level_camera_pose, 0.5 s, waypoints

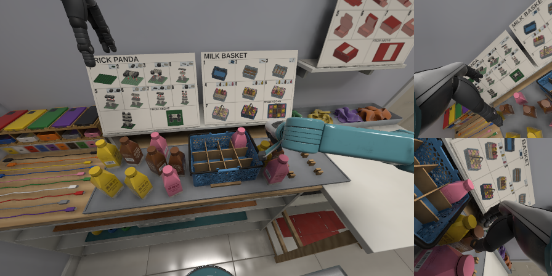R 247 361 355, 38 90 20, -11 -17 98, 46, tips 15 16 124, 21 77 125, 4 77 126. L -225 72 338, 0 100 0, 18 0 -98, 96, tips 15 12 123, 21 -106 124, 4 -106 125. Camera 514, 0 69 72, 100 0 0
R562590339538590520489483598046t500500500i500500500m500500500 L444518334500600500518500402096t500500500i500500500m500500500

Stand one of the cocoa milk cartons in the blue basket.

R562593339538590520489483598047i500499500
